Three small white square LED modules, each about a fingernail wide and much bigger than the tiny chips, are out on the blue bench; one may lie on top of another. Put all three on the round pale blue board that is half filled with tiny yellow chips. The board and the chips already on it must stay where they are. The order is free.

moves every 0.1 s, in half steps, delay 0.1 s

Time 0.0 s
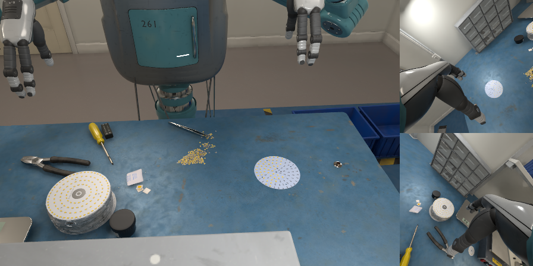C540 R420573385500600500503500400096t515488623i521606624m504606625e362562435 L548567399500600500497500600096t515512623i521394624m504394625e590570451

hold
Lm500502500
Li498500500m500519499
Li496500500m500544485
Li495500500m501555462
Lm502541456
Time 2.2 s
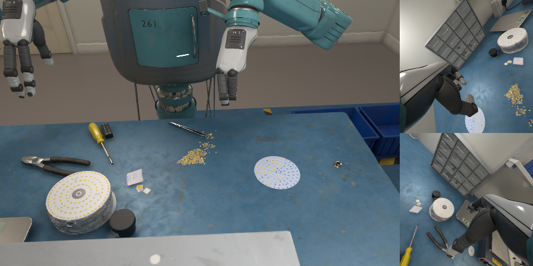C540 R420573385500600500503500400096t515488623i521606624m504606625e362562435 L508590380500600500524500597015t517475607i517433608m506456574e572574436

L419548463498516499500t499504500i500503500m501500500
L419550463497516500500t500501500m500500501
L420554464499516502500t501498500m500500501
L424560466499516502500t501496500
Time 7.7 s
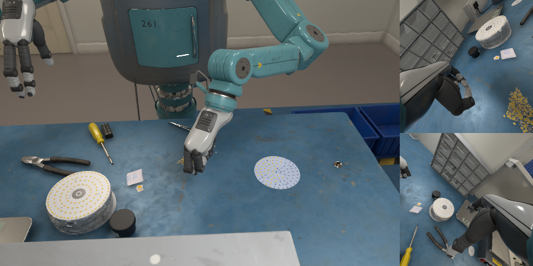C540 R420573385500600500503500400096t515488623i521606624m504606625e362562436 L503621367499600498547502588002t517466606i519442608m506456565e570585439

L606500513501494498500
L605500514501494498500
L605502514502494501500
L606506516502492501500
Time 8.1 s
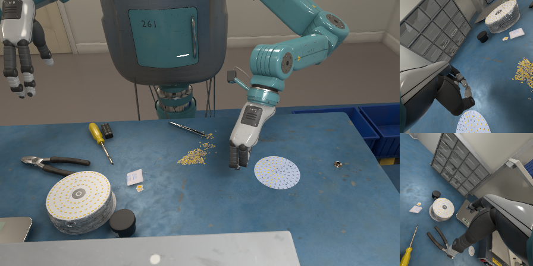C540 R420573385500600500503500400096t515488623i521606624m504606625e362562435 L523621369500600498543502590002t517466606i519442608m506456565e581582447

L601514512500492500500
L587530512500492500500
L569544509500494500500
L543550505501494498500
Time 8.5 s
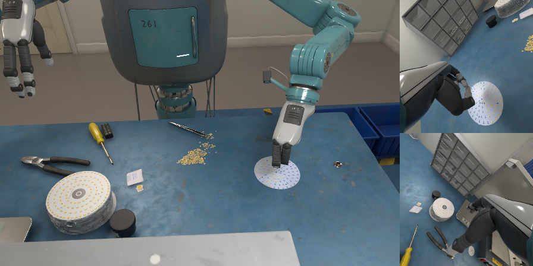C540 R420573385500600500503500400096t515488623i521606624m504606625e362562435 L545626373499600498537502593002t517466606i519442608m506456565e592579459

L520548502t501497499m500499500
L504538501500498500500
L502526501
L500514500
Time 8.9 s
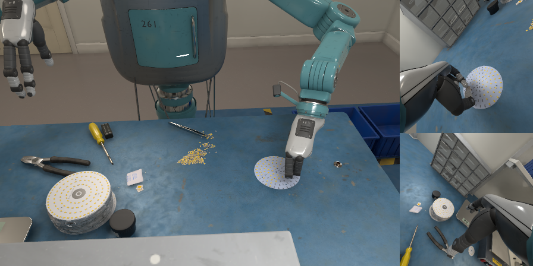C540 R420573385500600500503500400096t515488623i521606624m504606625e362562435 L549634373499600499535502594002t518467607i519442608m506456565e591582461

L500508500t500498499i500502499
L500504500t500499500i500501500
L500502500t500501500i500499500
Lt500502500i500498500
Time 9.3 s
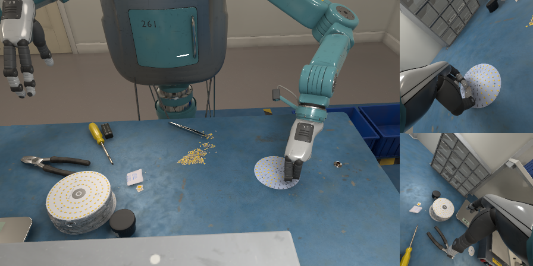C540 R420573385500600500503500400096t515488623i521606624m504606625e362562435 L549636373500600498535502594003t518467607i519442608m506456565e591582461

Lt500503500i500497500
Lt500504500i499494500m500501504
Lm500500506
Lm500501507
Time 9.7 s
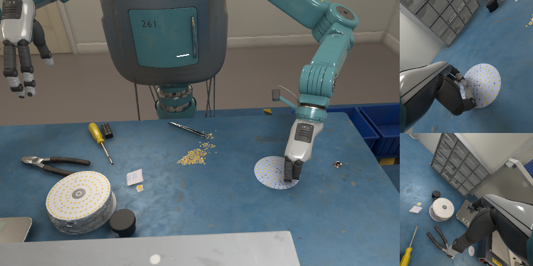C540 R420573385500600500503500400096t515488623i521606624m504606625e362562435 L549636373500600498535502594007t518470607i519439608m506456565e591582461

Lt499500500m500500505
Lm500500504
hold
hold
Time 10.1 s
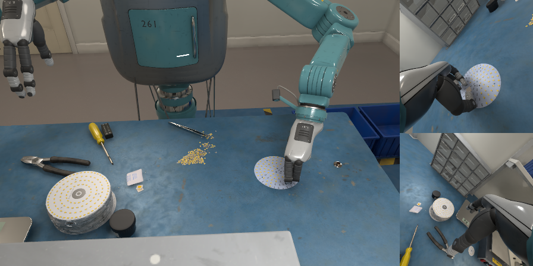C540 R420573385500600500503500400096t515488623i521606624m504606625e362562435 L549636373500600498535502594010t517471607i518436608m506456574e591582461

L500490500
L498478499
L494460498500508500500
L484446499501518498500
L457444495500528497500e493478471
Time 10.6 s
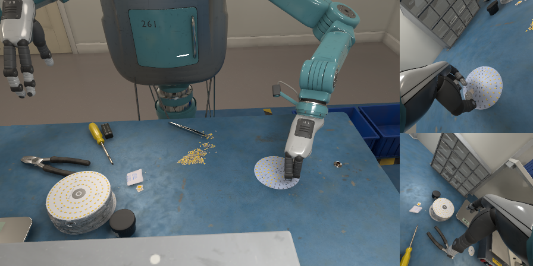C540 R420573385500600500503500400096t515488623i521606624m504606625e362562435 L548630373500600498538502592010t517471607i518436608m506456574e592580459

L427452493501534498500
L409468490501536498500
L403484488501538498500
L400496489500538497500
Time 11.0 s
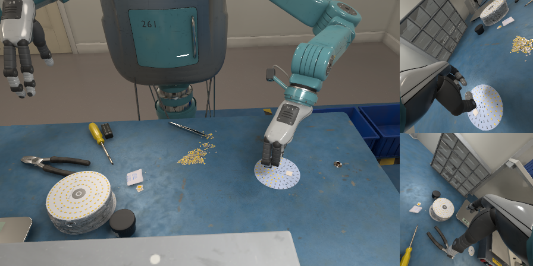C540 R420573385500600500503500400096t515488623i521606624m504606625e362562435 L536622372501600499557501582010t517471607i518436608m506456574e588578452

L400500489500536497500
L400500489501536498500
L400500489501536498500
L400500489500536497500
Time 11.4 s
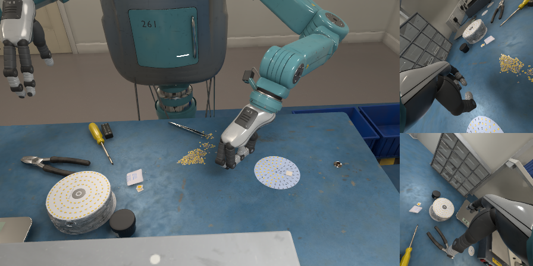C540 R420573385500600500503500400096t515488623i521606624m504606625e362562435 L515621369502600499577499564010t517471607i518436608m506456574e576580441

L400500489500538497500
L400502489501538498500
L400502489501536498500
L400502489500536497500
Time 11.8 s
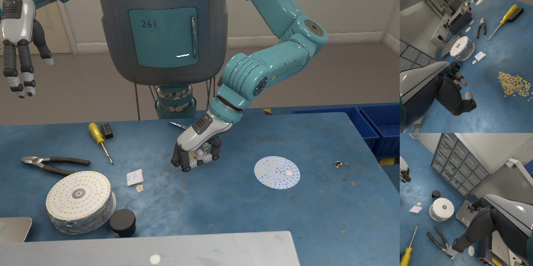C540 R420573385500600500503500400096t515488623i521606624m504606625e362562435 L494622367504600498591497540010t517471607i518436608m506456574e559580431

L402506490500536497500
L408512489500536497500
L416516490500536497500
L433516495498530499500e396462488
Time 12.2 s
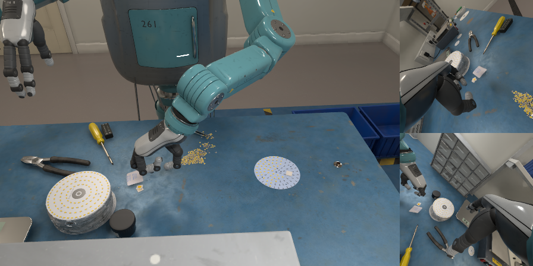C540 R420573385500600500503500400096t515488623i521606624m504606625e362562435 L471623364505600498599495511010t517471607i518436608m506456574e530574423

L452514496498524499500e412458497
L479508495
L494504498500504500500
hold
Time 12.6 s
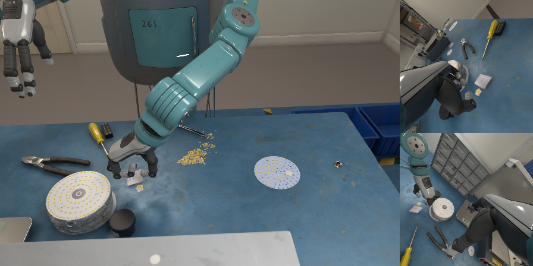C540 R420573385500600500503500400096t515488623i521606624m504606625e362562435 L463626364506600496600494497010t517471607i518436608m506456574e518569423

hold
hold
L500520503
L500538507500502500500
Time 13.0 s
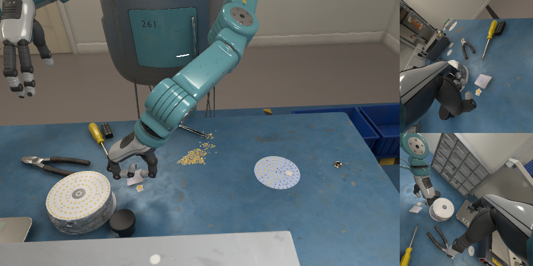C540 R420573385500600500503500400096t515488623i521606624m504606625e362562435 L463627364505600497600494497010t517471607i518436608m506456574e518569423

L499546509e494512505
L498544506e489506505
L500530503e487504505
L499518502e487504505
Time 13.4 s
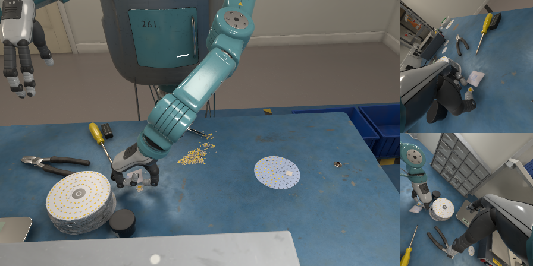C540 R420573385500600500503500400096t515488623i521606624m504606625e362562435 L463636365506600497600494496010t517471607i518436608m506456574e515571424

L500508500e491500503
hold
hold
Lt500497500i500502500
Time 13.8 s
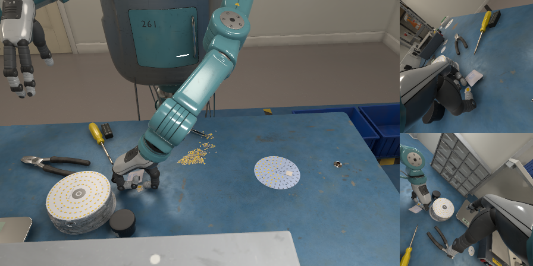C540 R420573385500600500503500400096t515488623i521606624m504606625e362562435 L463637365505600497600495496010t517471607i518436608m506456574e514571424

Lt500495500i500505500
hold
Li500505501
Lt500498500i500504501
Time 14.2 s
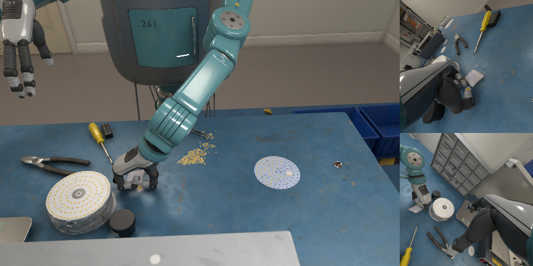C540 R420573385500600500503500400096t515488623i521606624m504606625e362562435 L463637365505600497600494496003t517466607i518440608m506456574e514571424

Li500503500
Lt500502499i500501499
Lt501500498i501503498m500500498
Lt501498498m500500497
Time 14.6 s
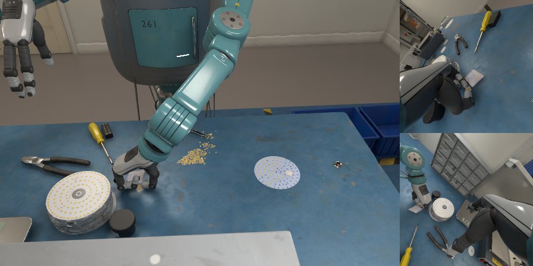C540 R420573385500600500503500400096t515488623i521606624m504606625e362562435 L463637365505600497600494496003t517467606i518442608m507456574e514571424

Li501504499m500500497
Lt500497499m500500497
Lm500500497
Lt500496498i500504498m500500497
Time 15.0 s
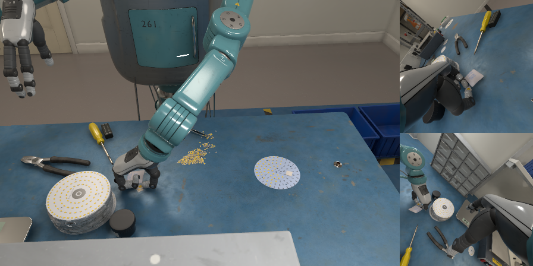C540 R420573385500600500503500400096t515488623i521606624m504606625e362562435 L463636365505600497600494496002t518467606i519443608m507456570e514571424

Lm500500497
L500496500
L500490500m500500497
L498478499
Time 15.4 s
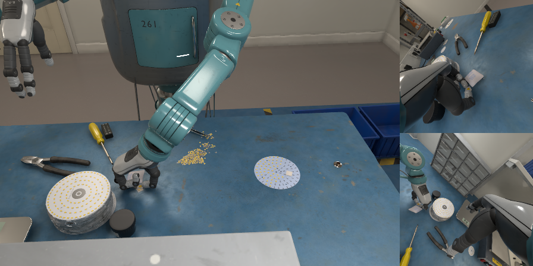C540 R420573385500600500503500400096t515488623i521606624m504606625e362562435 L463636365506600497600494496002t518467607i518443608m507456566e515571424

L500466497
L500460493
L502458490
L500466490
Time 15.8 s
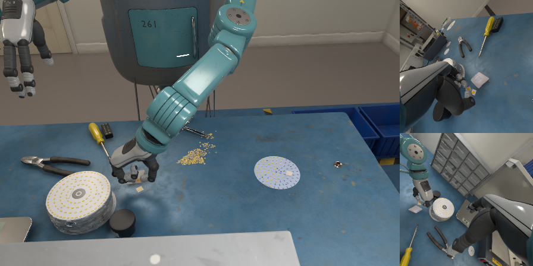C540 R420573385500600500503500400096t515488623i521606624m504606625e362562435 L463628364505600496600494496002t518467607i518443608m507456565e517568423

L501484496
hold
hold
L522492503499492502500e563506490
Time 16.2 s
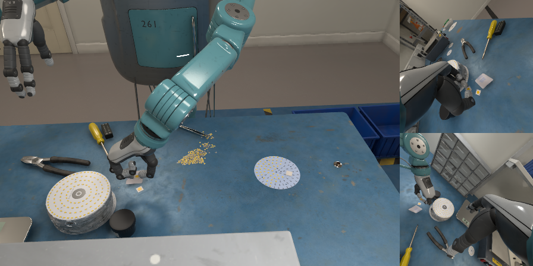C540 R420573385500600500503500400096t515488623i521606624m504606625e362562435 L463626363505600497600494496002t518467607i518443608m507456565e516567423

L546484508499484502500e613506489
L575484515502476501500e637506496
L587484519502472504500e638506509
L596488520502468504500e632504521
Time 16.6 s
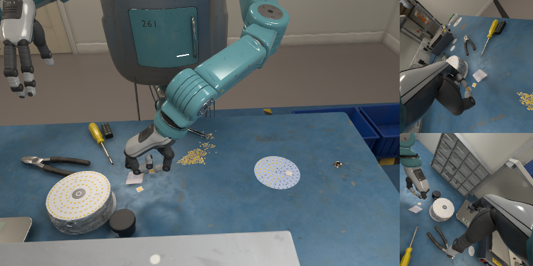C540 R420573385500600500503500400096t515488623i521606624m504606625e361562436 L474623365505600497599495509002t518467607i518443608m507456565e535568421

L598492520502468504500e619500529
L598496520502468504500
L598500520503468502500
L600500521503468502500
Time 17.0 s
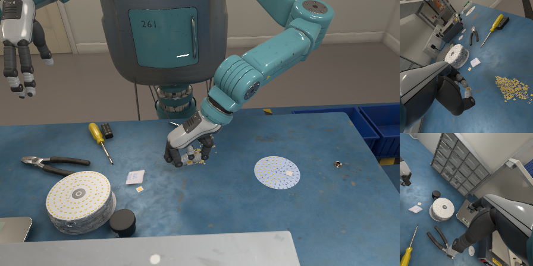C540 R420573385500600500503500400096t515488623i521606624m504606625e362562435 L497621370503600499594498535002t518467607i518443608m507456565e566568430

L600500521502468501500
L600500521502468501500e579488555
L598500520500470503500e572486558
L598500520502470504500
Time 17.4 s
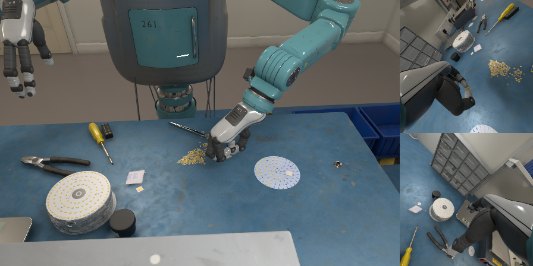C540 R420573385500600500503500400096t515488623i521606624m504606625e362562435 L515621374502600500584498554002t518467607i518443608m507456565e579567438

L598500520503468502500
L599506518502468501500
L597514519502468501500
L585528518500468503500
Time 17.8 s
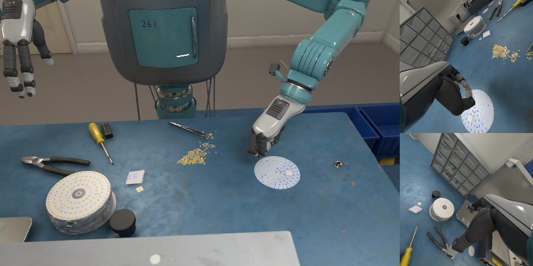C540 R420573385500600500503500400096t515488623i521606624m504606625e362562435 L539623378499600501568499574002t518467607i518443608m507456565e594565455

L570540515502468501500
L545548509502474501500
L522548503502480501500
L507540500500488500500e499506502
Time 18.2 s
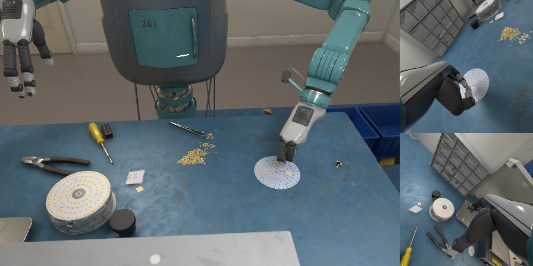C540 R420573385500600500503500400096t515488623i521606624m504606625e362562435 L549630381498600502553500585002t518467607i518443608m507456565e597566460

L500528500
L500516500
L500510500t500497499i501503499m500499500
Lt500499500i500501500m500499500
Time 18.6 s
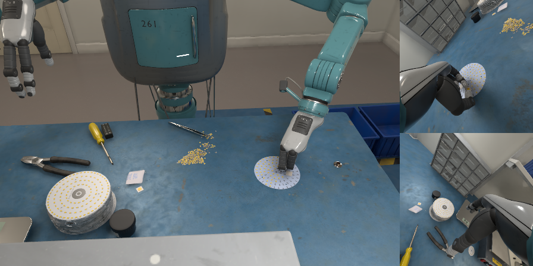C540 R420573385500600500503500400096t515488623i521606624m504606625e362562435 L549636381498600502550500586002t518467607i518443608m507456565e597567460

Lt500501500i500499500m500501500
L500500500t500502500i500498500m500501500
Lt500503500i500497500
Lt500505500i499493500m500500504
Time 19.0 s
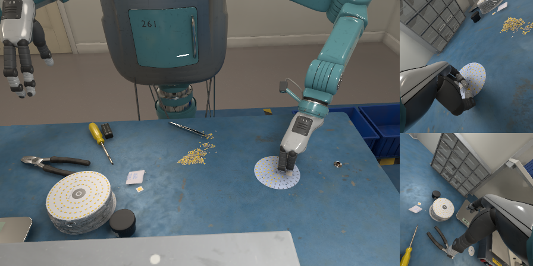C540 R420573385500600500503500400096t515488623i521606624m504606625e362562435 L549636381498600502550500586005t518469607i519441608m507456565e597567460

Lt500502500m500500506
Lm500500506
Li500499500m500500505
hold
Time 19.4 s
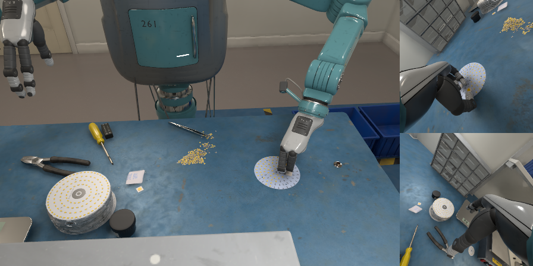C540 R420573385500600500503500400096t515488623i521606624m504606625e362562435 L549636381498600502550500586010t518471607i518435608m507457572e597567460

Lm500500502
hold
Lm500500501
hold
L500496500
L500486500
L496468499502502501500
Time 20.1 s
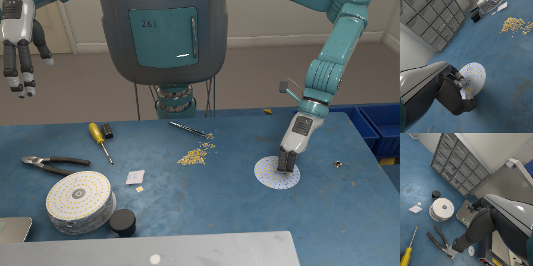C540 R420573385500600500503500400096t515488623i521606624m504606625e362562435 L549635381498600502550500586010t518471607i518435608m507457574e597567460

L491452499503506502500
L473446493502510504500
L445448484504512505500
L422460479507516505500
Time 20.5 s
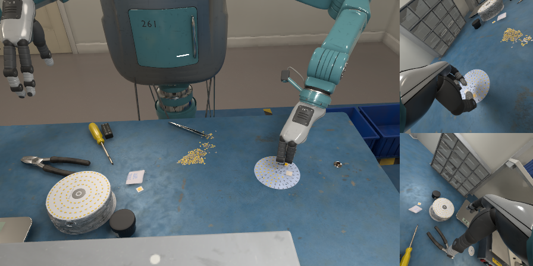C540 R420573385500600500503500400096t515488623i521606624m504606625e362562435 L545626380496600503555500584010t518471607i518435608m507457574e596565457

L410476476507516505500
L407490476505516506500e453506438
L405498475505516506500e447506439
L406500474505516506500
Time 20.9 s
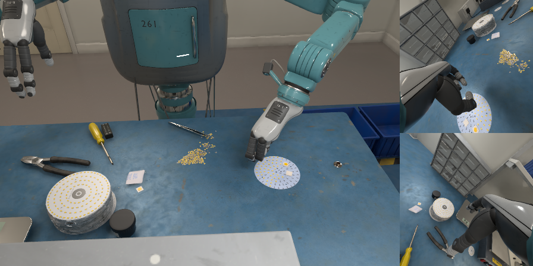C540 R420573385500600500503500400096t515488623i521606624m504606625e362562435 L526621375493599509564498577010t518471607i518435608m507457574e586566445

L405502475507514505500
L405500475505514506500
L405500475505516506500
L405502475504516505500
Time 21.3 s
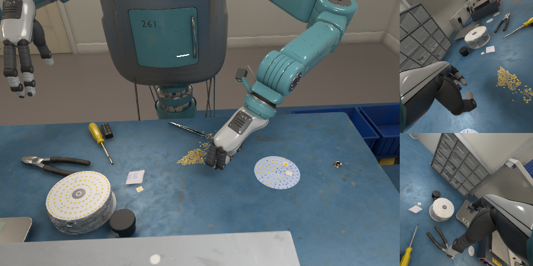C540 R420573385500600500503500400096t515488623i521606624m504606625e362562435 L508621370490599514571497570010t518471607i518435608m507457574e576568436

L405502475504516505500
L405504475504514505500e408502460
L407506476505514506500e399500463
L410512476505516506500
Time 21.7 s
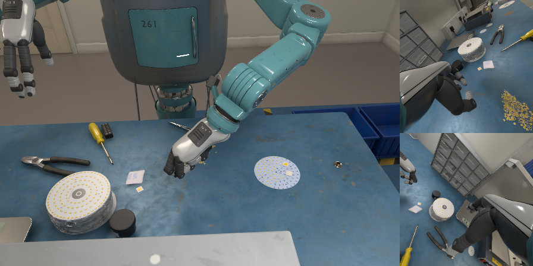C540 R420573385500600500503500400096t515488623i521606624m504606625e362562435 L486622365488597520580498560010t518471607i518435608m507457574e552570424

L415518475504516505500
L429522480504512505500
L450520484502510504500
L471518492502508501500
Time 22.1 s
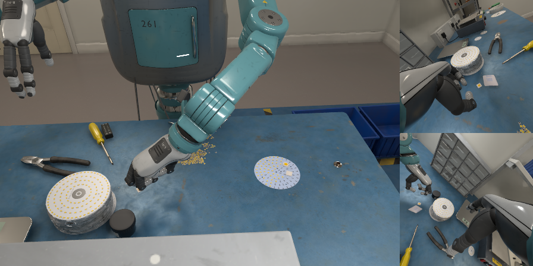C540 R420573385500600500503500400096t515488623i521606624m504606625e362562435 L470625361486596524586499552010t518471607i518435608m507457574e532570422

L488510496
hold
hold
hold
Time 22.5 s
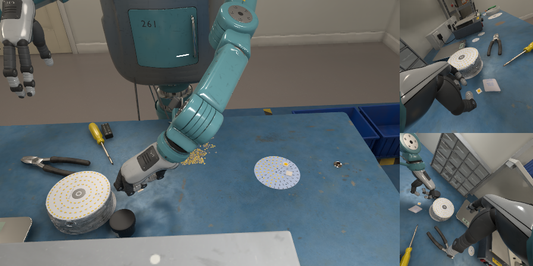C540 R420573385500600500503500400096t515488623i521606624m504606625e362562435 L467627360487596526587499549010t518471607i518435608m507457574e518568423

hold
L500500500
L498504503
L490512510500498500500
L487522515
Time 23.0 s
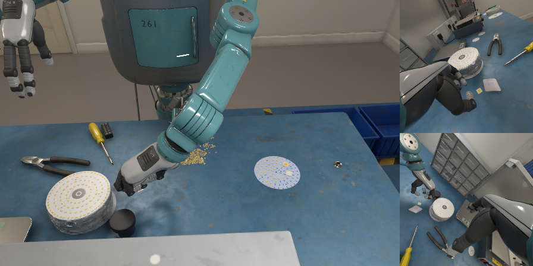C540 R420573385500600500503500400096t515488623i521606624m504606625e362562435 L466628360487596526587499549010t518471607i518435608m507457574e521570422

L485526519e528516502
L486528517500496500500
L491530513
L494530508
